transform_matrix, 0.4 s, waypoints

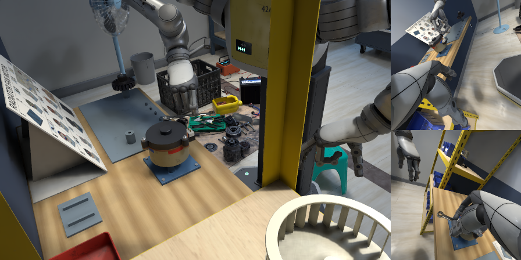R 427 29 107, 3 23 -97, 69 70 18, 0, tips 18 43 123, 20 60 124, 7 49 68, -11 47 61. L 330 369 52, 0 -1 -100, -47 88 0, 104, tips 9 10 133, 26 -112 134, 7 -112 135, -11 -43 71. Base. Camera 901 583 553, -53 -63 -56, -72 69 -8
right matrix: -0.723 0.690 0.027 0.427 0.676 0.700 0.229 0.029 0.139 0.184 -0.973 0.107; gripper: 0.000; thumb: 0.018 0.043 0.123; index: 0.020 0.060 0.124; middle: 0.007 0.049 0.068; ring: -0.011 0.047 0.061
left matrix: -0.880 -0.475 -0.003 0.330 -0.475 0.880 -0.006 0.369 0.006 -0.003 -1.000 0.052; gripper: 0.104; thumb: 0.009 0.010 0.133; index: 0.026 -0.112 0.134; middle: 0.007 -0.112 0.135; ring: -0.011 -0.043 0.071
base: 0.000 0.000 0.000

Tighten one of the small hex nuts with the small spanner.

right matrix: -0.697 0.716 0.034 0.428 0.703 0.674 0.227 0.032 0.140 0.182 -0.973 0.106; thumb: 0.019 0.052 0.119; index: 0.021 0.051 0.119; ring: -0.011 0.046 0.062
left matrix: -0.880 -0.475 -0.003 0.330 -0.475 0.880 -0.006 0.369 0.006 -0.004 -1.000 0.052; gripper: 0.103; thumb: 0.008 0.010 0.133; middle: 0.007 -0.113 0.135
